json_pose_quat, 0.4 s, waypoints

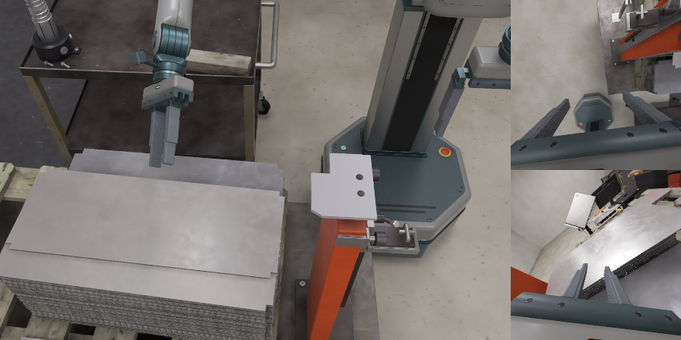R 582 -710 402, 89 0 -45, -32 -70 -64, 40. L 592 -116 547, 0 0 -100, 0 -100 0, 128. Camera 1196 -477 1195, -60 -4 -80, -6 100 0
{"right": {"position": [0.582, -0.710, 0.402], "rotation": [0.207, -0.784, 0.331, -0.482], "gripper": 0.040}, "left": {"position": [0.592, -0.116, 0.547], "rotation": [0.001, -1.000, 0.000, 0.002], "gripper": 0.128}}

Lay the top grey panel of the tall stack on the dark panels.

{"right": {"position": [0.561, -0.708, 0.370], "rotation": [0.322, -0.683, 0.434, -0.491]}, "left": {"position": [0.592, -0.115, 0.547], "rotation": [0.001, -1.000, 0.000, 0.001]}}
